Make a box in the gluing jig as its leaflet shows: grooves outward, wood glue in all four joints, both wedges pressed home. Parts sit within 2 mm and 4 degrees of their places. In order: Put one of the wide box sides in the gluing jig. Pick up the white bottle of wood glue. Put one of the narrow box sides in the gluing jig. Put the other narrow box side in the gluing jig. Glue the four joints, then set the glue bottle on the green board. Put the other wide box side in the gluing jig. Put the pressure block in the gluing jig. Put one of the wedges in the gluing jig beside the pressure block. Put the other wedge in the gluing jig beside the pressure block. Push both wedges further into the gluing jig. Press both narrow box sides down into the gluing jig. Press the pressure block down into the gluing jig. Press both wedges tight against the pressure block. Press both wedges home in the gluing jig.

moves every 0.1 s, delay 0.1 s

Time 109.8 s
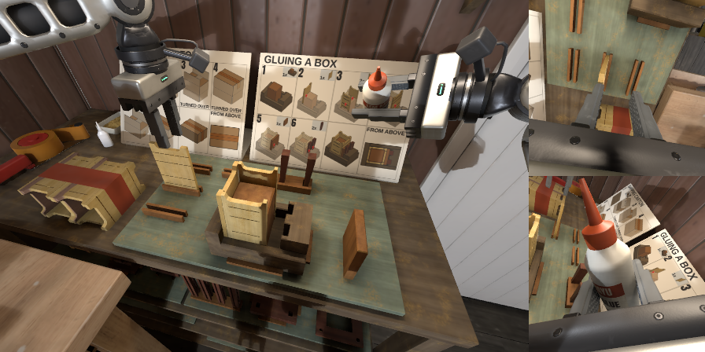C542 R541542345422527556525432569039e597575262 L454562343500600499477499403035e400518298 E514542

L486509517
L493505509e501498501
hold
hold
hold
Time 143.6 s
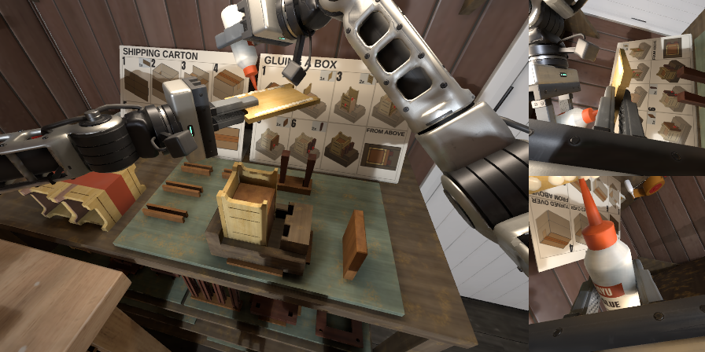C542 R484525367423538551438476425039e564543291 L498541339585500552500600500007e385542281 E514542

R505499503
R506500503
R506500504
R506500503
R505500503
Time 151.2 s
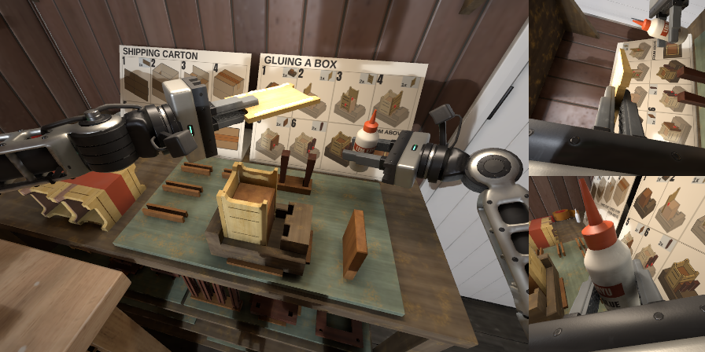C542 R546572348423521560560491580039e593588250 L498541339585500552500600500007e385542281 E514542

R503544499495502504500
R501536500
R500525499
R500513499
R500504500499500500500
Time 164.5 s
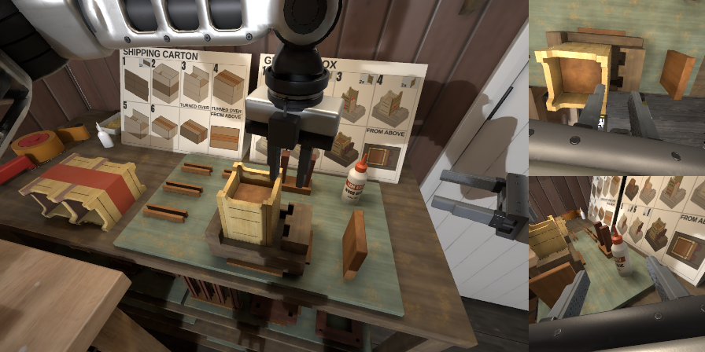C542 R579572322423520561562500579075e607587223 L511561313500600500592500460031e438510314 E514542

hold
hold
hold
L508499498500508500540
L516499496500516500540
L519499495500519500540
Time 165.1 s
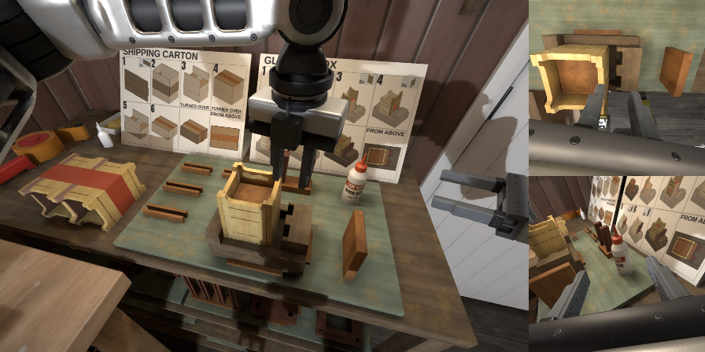C542 R579572322423520561562500579075e607587223 L512561313500600500589500454039e440510314 E514542

L518499495500519500540
L516500495500519500500
L516501495500519500500
L515502495500519500500
L515502495500519500500e515500499
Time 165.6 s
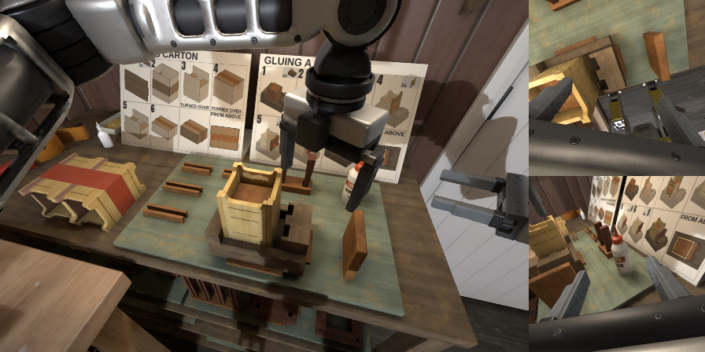C542 R579572322423520561562500579075e607587223 L521560311500600499570500428110e450512315 E514542

L514503496500518500500
L514504496500518500500
L513506496500519500500
L513506496500519500500
L514507496500519500500
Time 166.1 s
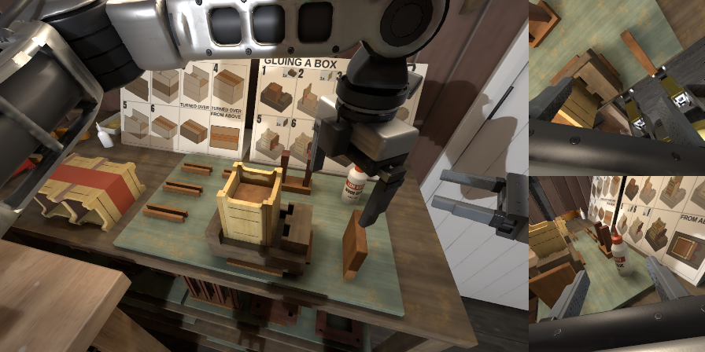C542 R579572322423520561562500579075e607587223 L529562308499600499536500407110e458513315 E514542

L514508496500519499500
L514509496500519499500
L514511496500518500500
L515515496501518500500e515506497
L514519496501518500500
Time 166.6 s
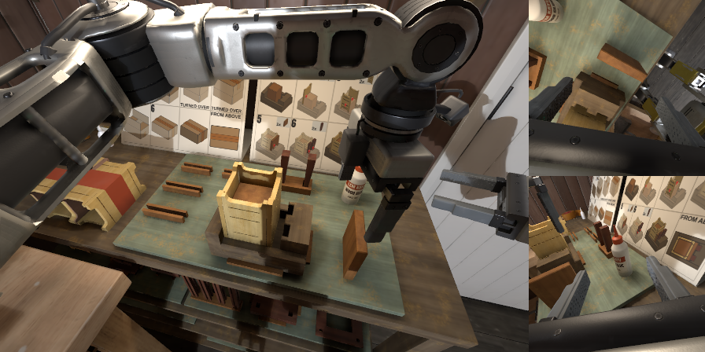C542 R579572322423520561562500579075e607587223 L537567306499600499501499400110e466517314 E514542

L511518497500515500500
L508514498500511500500
L504508499500506500500
hold
hold
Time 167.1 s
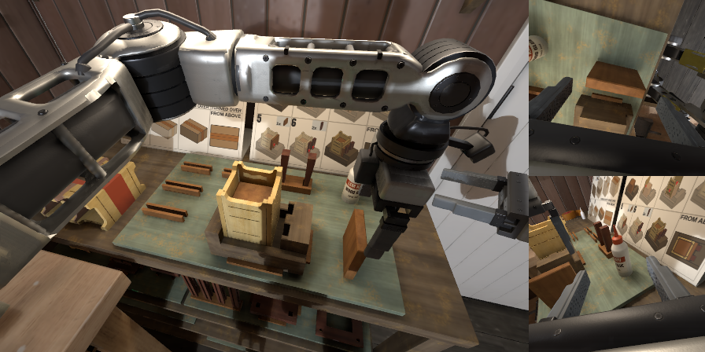C542 R579572322423520561562500579075e607586223 L543575304499600500477500403110e471521313 E514542

hold
L500503501
L500508501
L500512500500499499500
L500513500
L500514500
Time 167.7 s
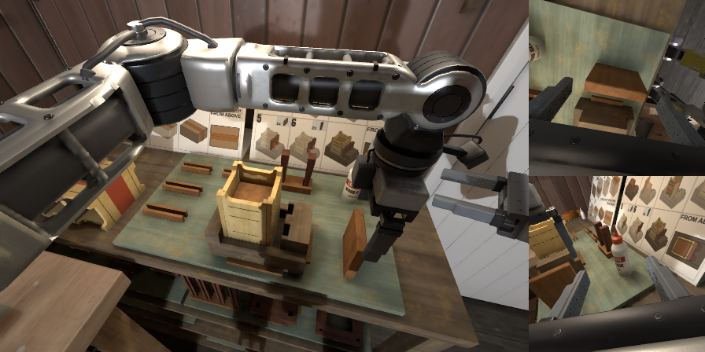C542 R579572322423520561562500579075e607586223 L543578304500600500477500403110e471522314 E514542

L500514500
L500512500
L500509500
L500505500
hold
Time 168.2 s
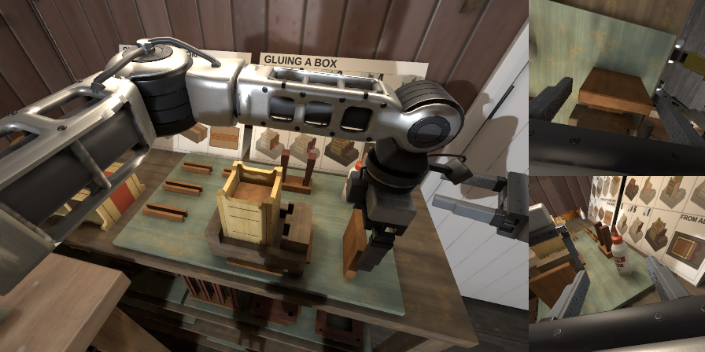C542 R579572322423520561562500579075e607586223 L543584304500600500477500403110e471526314 E514542

hold
hold
L500500500500500500460
L500500500500500500460
L500500500500500500460
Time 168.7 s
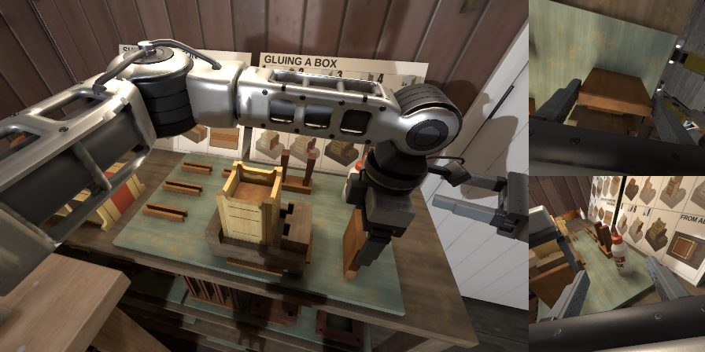C542 R579572322423520561562500579075e607586223 L543585304500600500477500403087e471526314 E514542

L500500500500500500490
L500500500500500500490
L500500500500500500490
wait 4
L500491500
L500481500e500487499
L500471501
L498465501
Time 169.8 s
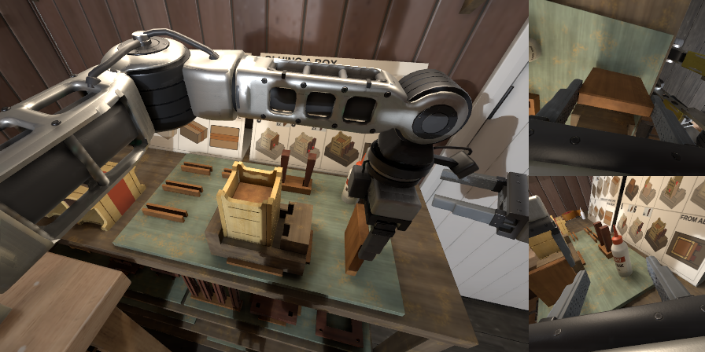C542 R579572322423520561562500579075e607587223 L542580304500600500477500403087e471525314 E514542

L492463503
L484466505
L475473507500500499500
L469480509e468490505
R500500500 L465489511
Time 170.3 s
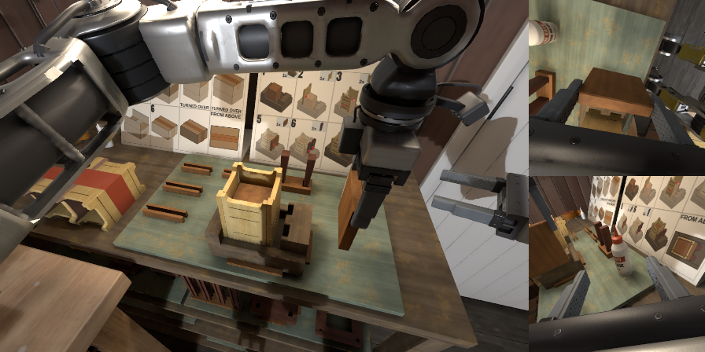C542 R579572322423520561562500579075e607587223 L536564307501600500477500403087e464516315 E514542

L463497511
L462503511
L463504511
L470506509e470503499
L480506506
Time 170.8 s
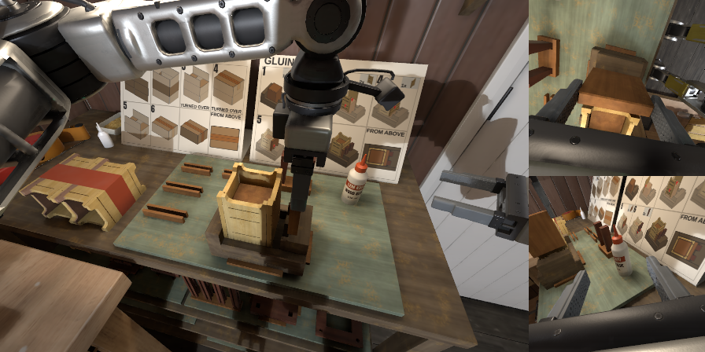C542 R579573322423520561562500579075e607587222 L516562312501600500477500403087e444517316 E514542

L490504502
hold
L500500500
hold
L500500500
L499501500499500500500
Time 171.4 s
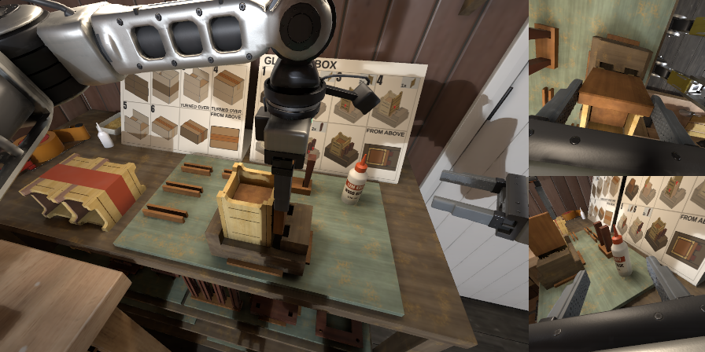C542 R579573322423520561562500579075e607587223 L510564314501600500477500403087e438518316 E514542

L497503499
L497504499
L499505500
L500506500
L500506500
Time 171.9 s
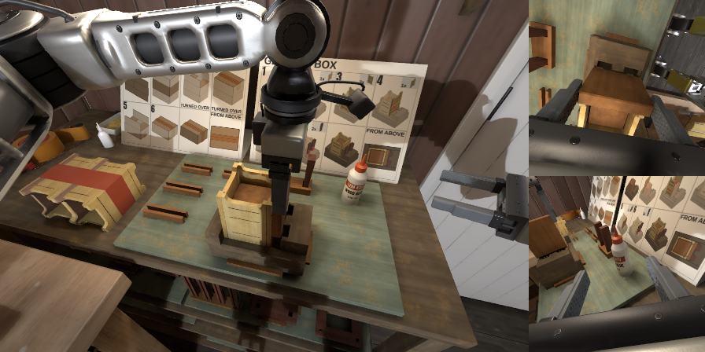C542 R579573322423520561562500579075e607587223 L509566314501600499477499403087e437519316 E514542

L499506500
L499506500
L500506500
L500506500
L500506500
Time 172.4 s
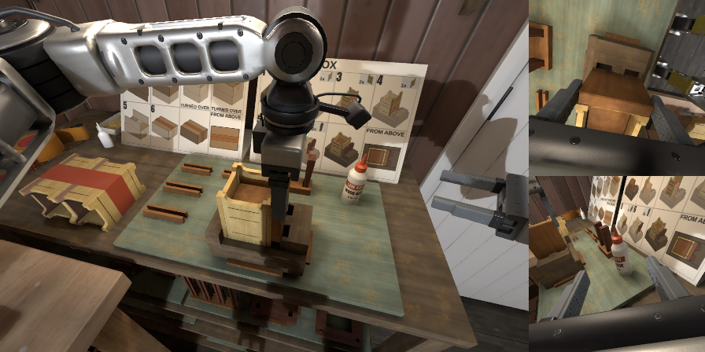C542 R579573322423520561562500579075e607587223 L509569314501600499477499403087e437521316 E514542

L500505500
L500503500
hold
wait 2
L500501500
L500504500
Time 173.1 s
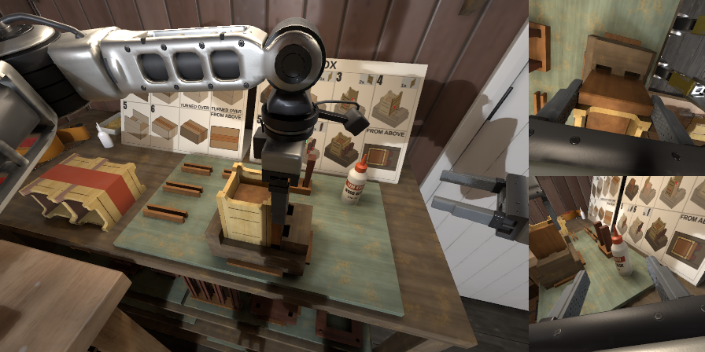C542 R579573322423520561562500579075e607587223 L509572314501600499477499403087e437522316 E514542

L500506500
L500506500
L499506500
L499507500
L500508500
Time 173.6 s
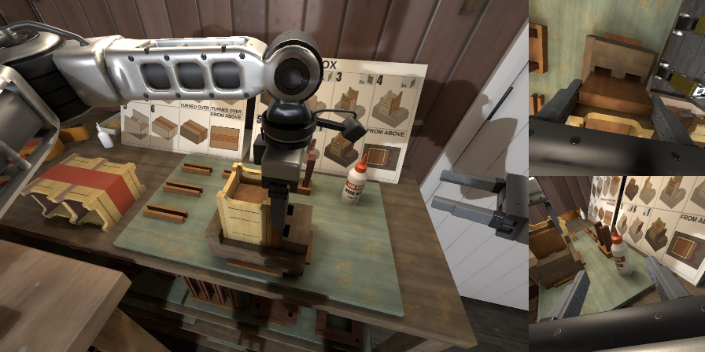C542 R579573322423520561562500579075e607587223 L509575314501600499477499403087e437524317 E514542

L500508500
L500507500
L499507500
L499507500
L500507500
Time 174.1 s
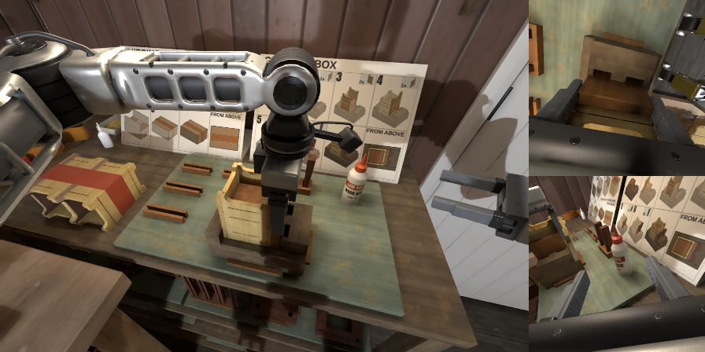C542 R579573322423520561562500579075e607587223 L509579314501600499477500403087e437526317 E514542

L500509500
L500511500
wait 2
L500508500
L500506500
L500503500
L500501500
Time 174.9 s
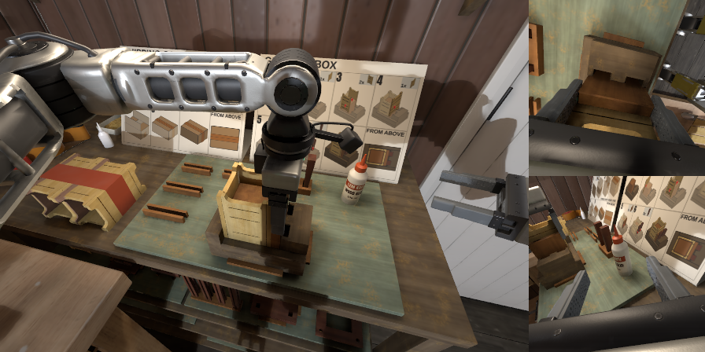C542 R579573322423520561562500579075e607587223 L509578314501600500477500403087e437526317 E514542

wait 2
L500501500500500501500
L501501500500500502500
hold
L500501500500500502500
hold
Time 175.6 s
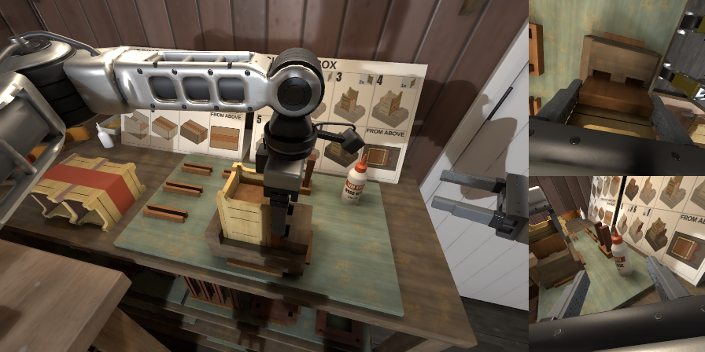C542 R579572322423520561562500579075e607587223 L510578314499600500477500403087e438526317 E514542

L500502500500500502500
L501502499500500503500
hold
L500502500500500502500
L501502500500500503500
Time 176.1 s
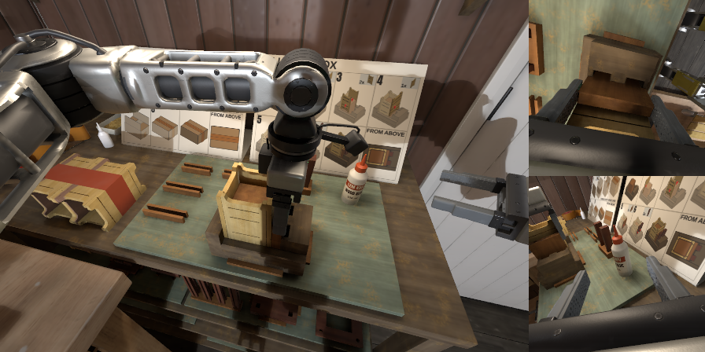C542 R579573322423520561562500579075e607587223 L510578313497600500477500403087e440525317 E514542

hold
hold
hold
L502502499500500502500
L503502499
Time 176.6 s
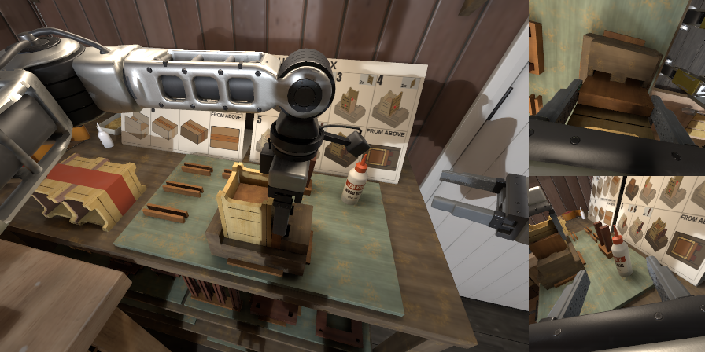C542 R579573322423520561562500579075e607587223 L510579314495600501477500403087e441525317 E514542

hold
L504502499500500501500
L505502498
L505502498500500502500e507496500
hold
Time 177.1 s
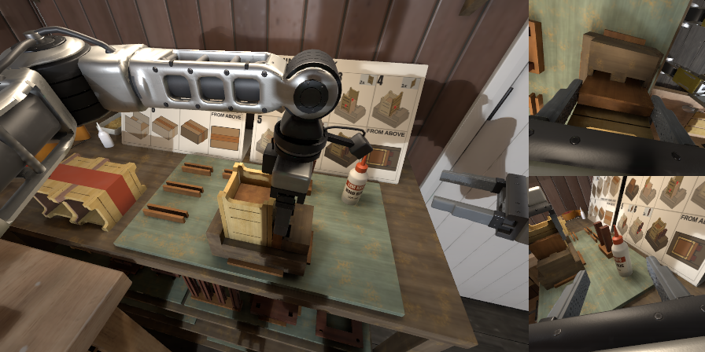C542 R579572322423520561562500579075e607587223 L510578313493600501477500403087e442525317 E514542

hold
L505502498
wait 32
L504501499
L503501499
L501500499
L500499500
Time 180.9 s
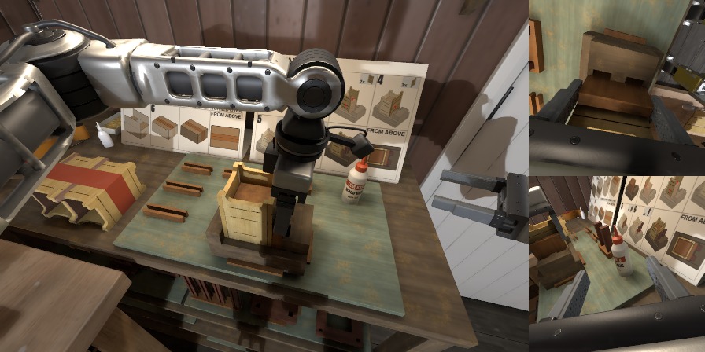C542 R579572322423520561562500579075e607587223 L510578313492600501477500403087e443523317 E514542

hold
hold
L500500500500501500523
hold
hold
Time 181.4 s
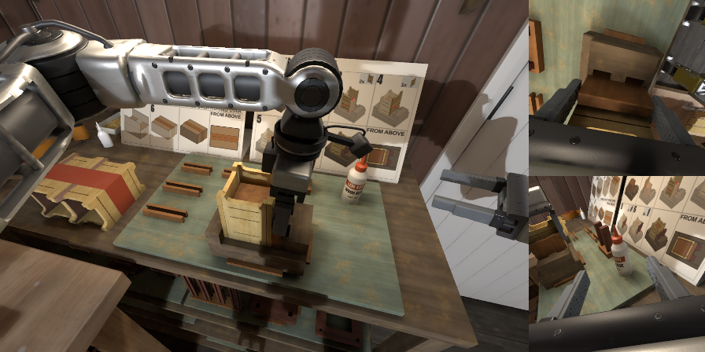C542 R579572322423520561562500579075e607587223 L510578313492600501477500403104e442523317 E514542

hold
hold
hold
L501494499
L502488499
L503485499
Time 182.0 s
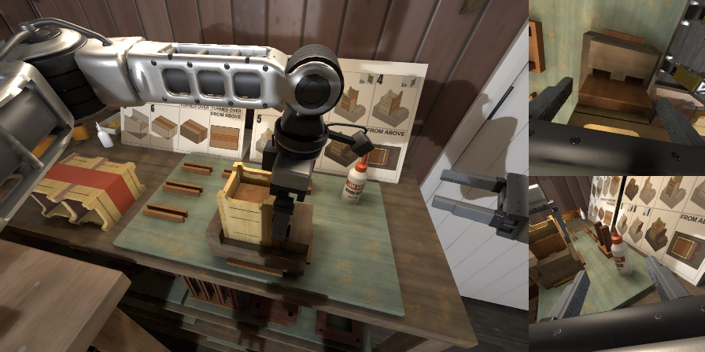C542 R579572322423520561562500579075e607587223 L510576313492600501477500403110e442523317 E514542

L503484499
L503484499
L503487499
L502493499
hold
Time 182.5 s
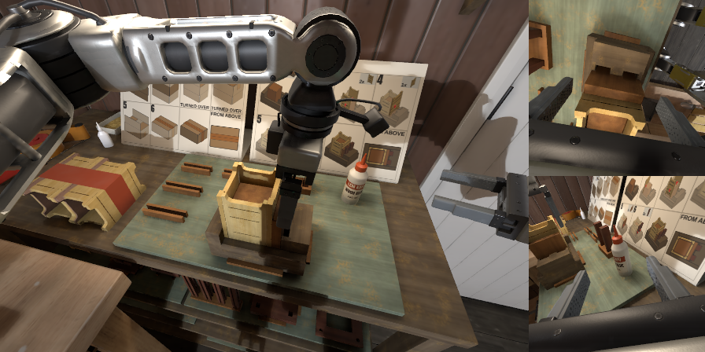C542 R579572322423520561562500579075e607587223 L512569313492600501477500403110e444519317 E514542

L500500500
hold
L501500502500500500460
L504499507500499499460
L509498514499499498460
L515498524499500497470
L519499532499500496500
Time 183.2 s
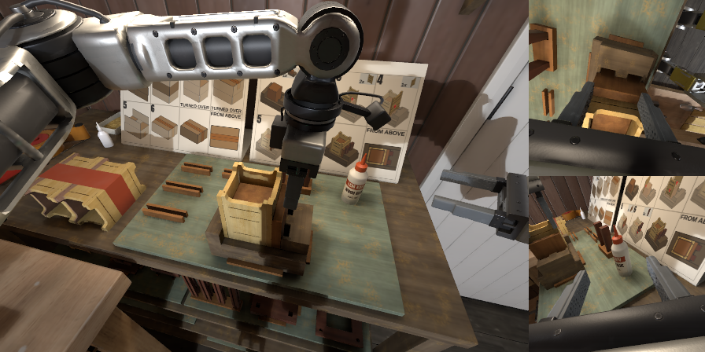C542 R579572322423520561562500579075e607587223 L514568316494600501477499403058e445519317 E514542

L519500535500500496500e514501500
L518501535500500496500
L516502536
L514505536
L513509536
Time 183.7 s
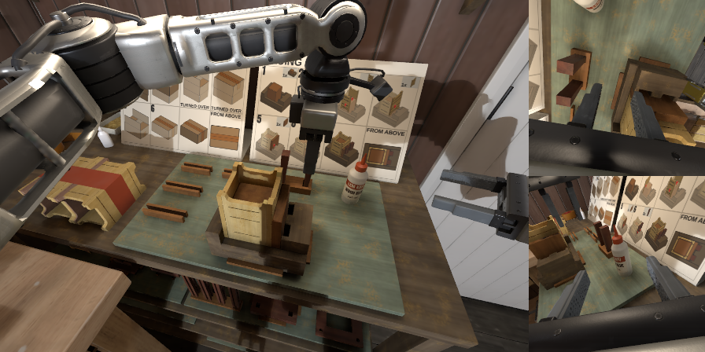C542 R579572322423520561562500579075e607587223 L523568332500600499477499403039e454521317 E514542

L512511535
L509511529
L506508521
L503504511
hold
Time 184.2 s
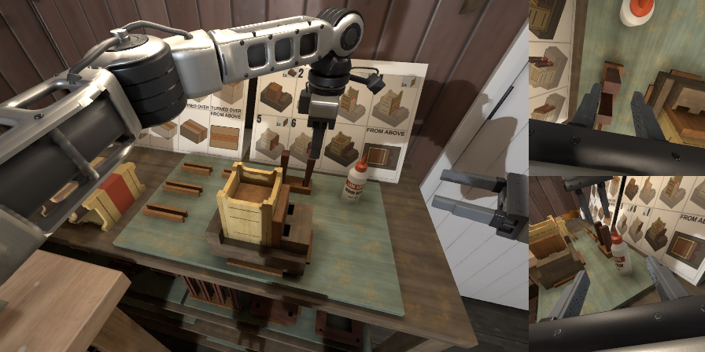C542 R579572322423520561562500579075e607586223 L529573351500600499477499403039e466524315 E514542

L500501501
hold
L500500500
L500501499
L500505500
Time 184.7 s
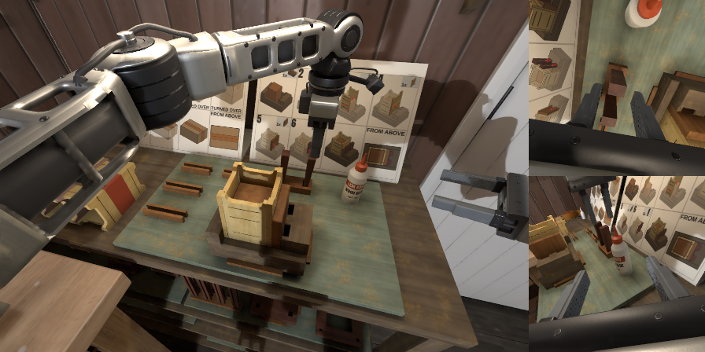C542 R579572322423520561562500579075e607586223 L529573352500600500477500403039e467524315 E514542

L500510500
L499515500e497504501
L498517500
L499515500
L500513500
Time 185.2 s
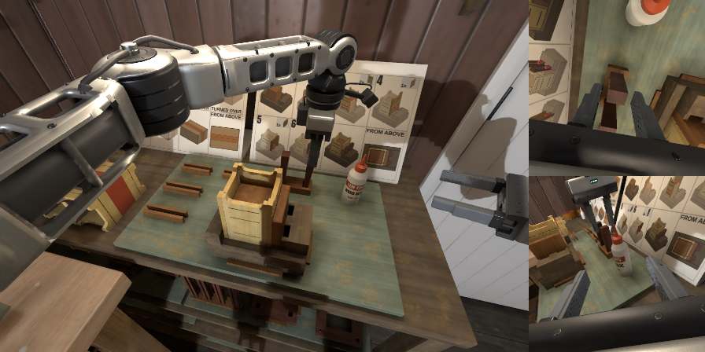C542 R579573322423520561562500579075e607587223 L529581352500600500477500403039e466527316 E514542

L500507500
hold
L500500500
hold
L500500500500500500461
hold
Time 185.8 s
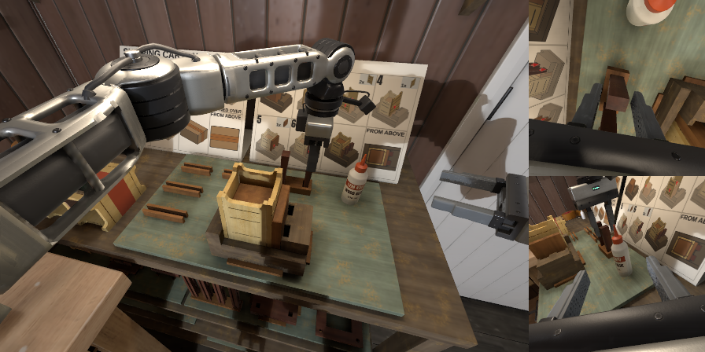C542 R579573322423520561562500579075e607587223 L529583352500600500477500403039e466529316 E514542

hold
hold
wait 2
L500492500
L500482499
L499472497
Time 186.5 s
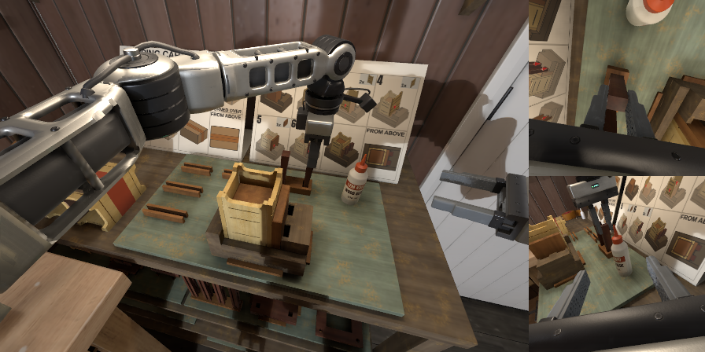C542 R579573322423520561562500579075e607587222 L529581352500600500477500403023e466528316 E514542

L498466494
L495466487
L492471479500500500500e482482501
L490478472
L488483468
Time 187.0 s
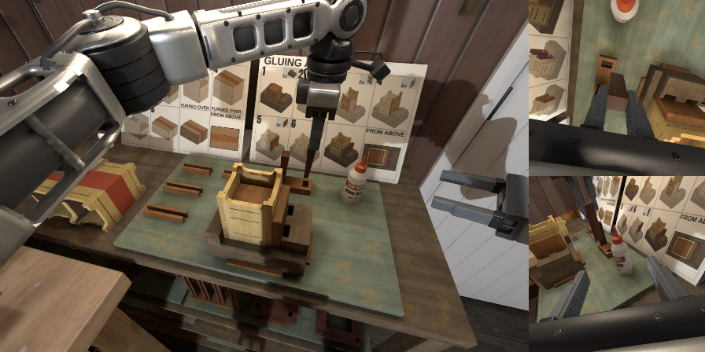C542 R579573322423520561562500579075e607587223 L527566346500600500477500403023e461520316 E514542

L487491466
L486496464
L486499463e478497500
L486500464
L487503472
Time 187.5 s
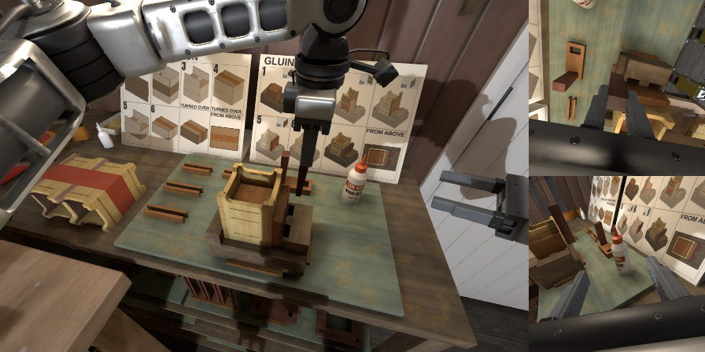C542 R579573322423520561562500579075e607587222 L520561327500600501477501403023e449517316 E514542

L490504481
L495503490
hold
hold
hold
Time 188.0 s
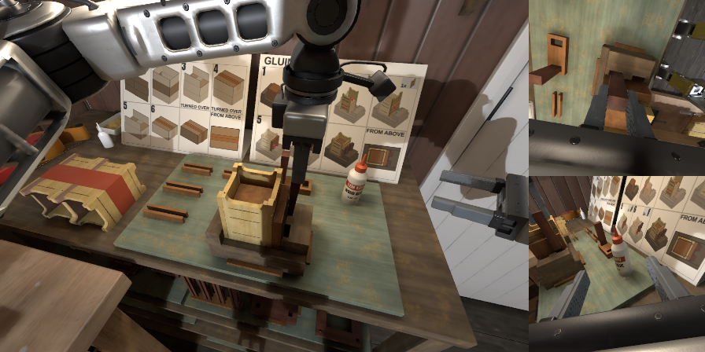C542 R579573322423520561562500579075e607587223 L515562318500600500477500403023e444517316 E514542

L500501501
L500502502
L499503502
L499503502
L500504501
L500506500
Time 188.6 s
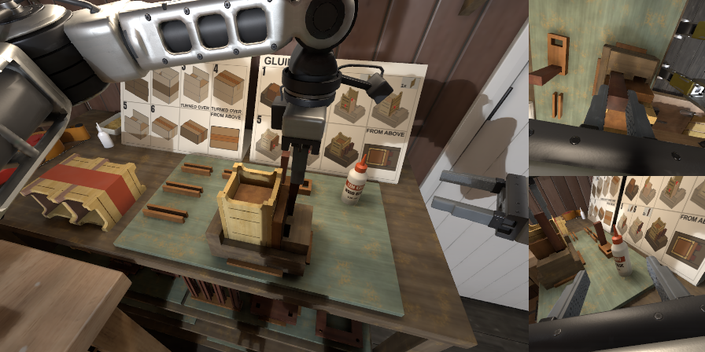C542 R579573322423520561562500579075e607587223 L515563319500600500477500403023e444518316 E514542

L500507500
L500506500
L500505500
L500505501
hold
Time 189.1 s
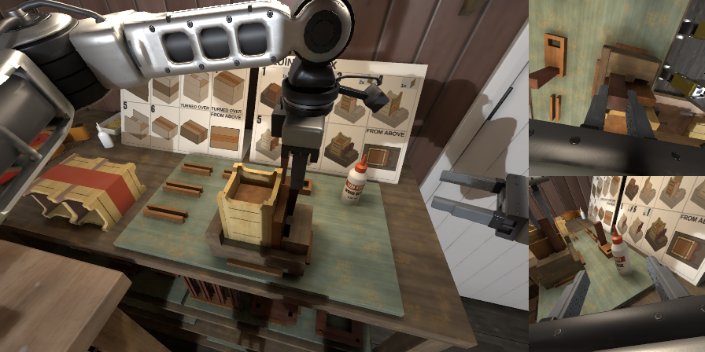C542 R579573322423520561562500579075e607587223 L515566319500600500477500403023e444520317 E514542

hold
L500500500501500499500
hold
hold
L501502501
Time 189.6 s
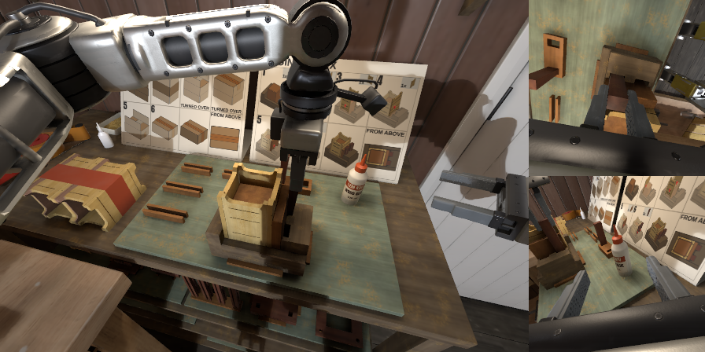C542 R579573322423520561562500579075e607587223 L515567319501600500477500403023e443520317 E514542

L501504501
L500506501
L500506500
L501506500
L501505500
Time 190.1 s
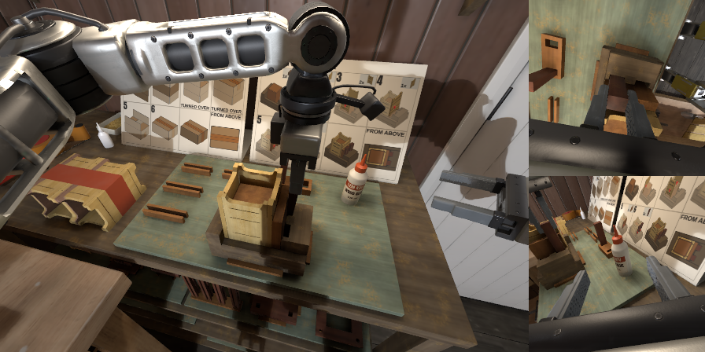C542 R579573322423520561562500579075e607587223 L515569319500600500477500403023e443521317 E514542

L501504500
L501504500
L501504500
L501504500
hold
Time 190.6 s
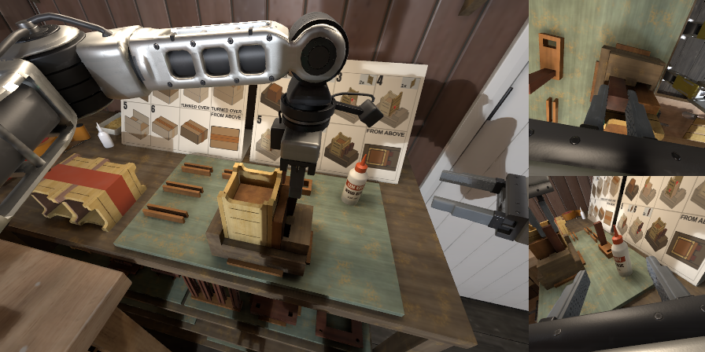C542 R579573322423520561562500579075e607587223 L515571319500600500477500403023e443522317 E514542

hold
hold
L501502500
L501504500
L501505501
L501505501
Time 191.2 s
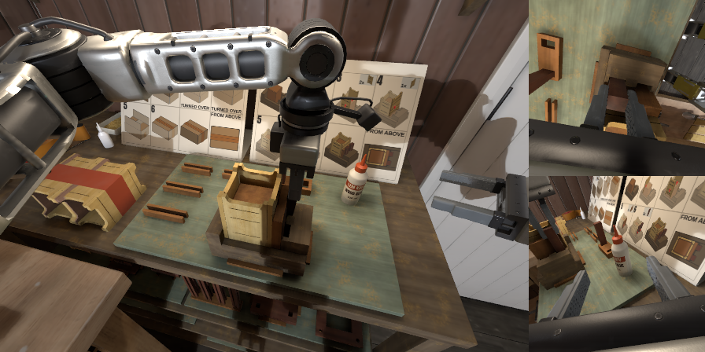C542 R579573322423520561562500579075e607587223 L515572319500600500477500403023e443523317 E514542

L502507501e500500500
L502507501
L502505500
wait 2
L501507501
L502509501
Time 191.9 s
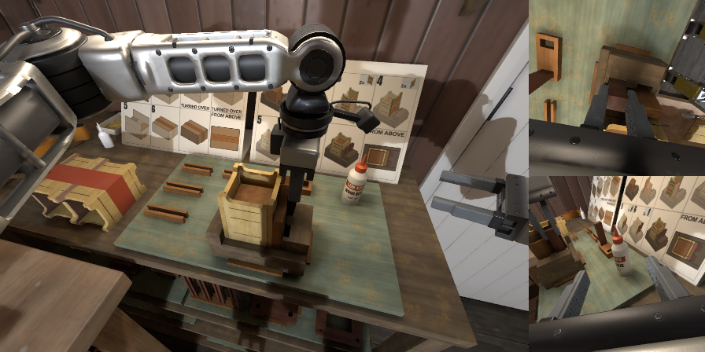C542 R579573322423520561562500579075e607587223 L515573319500600500477500403023e443523317 E514542

L502510501
L502511501
L502512501
L502513501
hold
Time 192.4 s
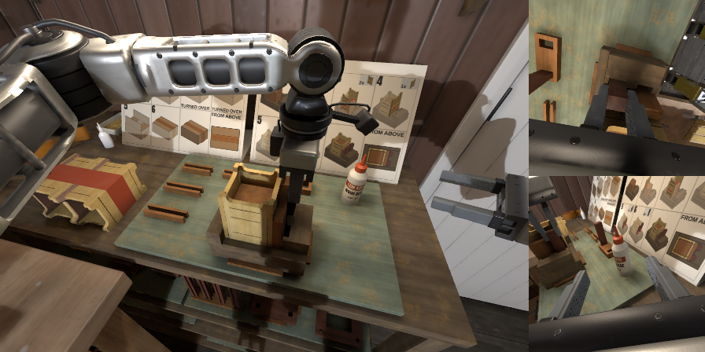C542 R579573322423520561562500579075e607587223 L515574319500600500477500403023e443523318 E514542

hold
hold
hold
hold
hold
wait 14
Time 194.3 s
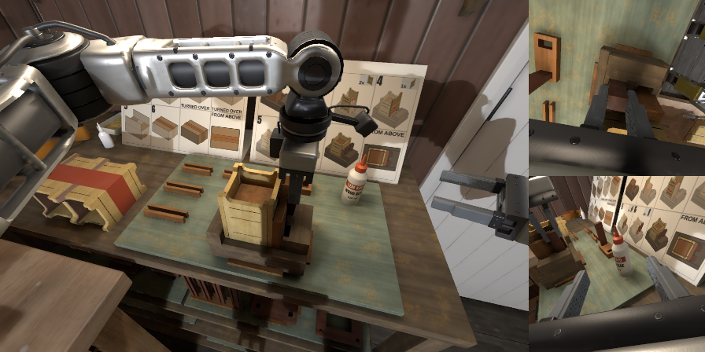C542 R579573322423520561562500579075e607587223 L515575319500600500477500403023e443524318 E514542

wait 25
L502505501
L502504501
L503502500
L503500500
hold
hold
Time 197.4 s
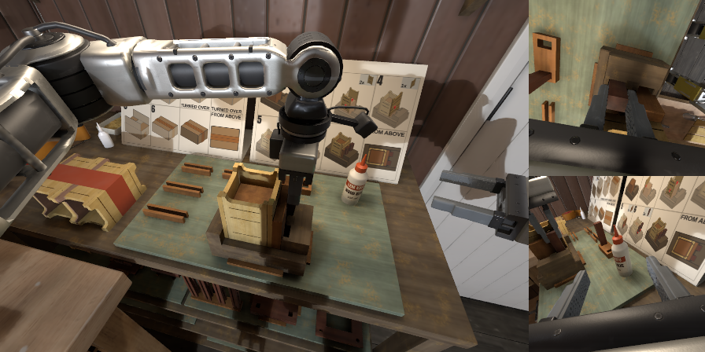C542 R579573322423520561562500579075e607587223 L515575319500600500477500403023e443524317 E514542

L502500500500500500517
hold
L502500500
hold
L500498500
